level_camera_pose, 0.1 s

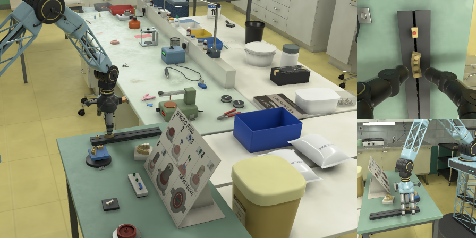R -292 1053 1859, -1 100 0, -26 0 97, 22, tips 0 -23 176, 30 125 157, 0 22 179, -30 123 159. Camera 1974, 1 47 88, 100 -3 0
R427763715499600500474500597022t500500500i500500500m500500500r500500500

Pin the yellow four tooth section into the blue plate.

R427765715499600500473500596022r500503498
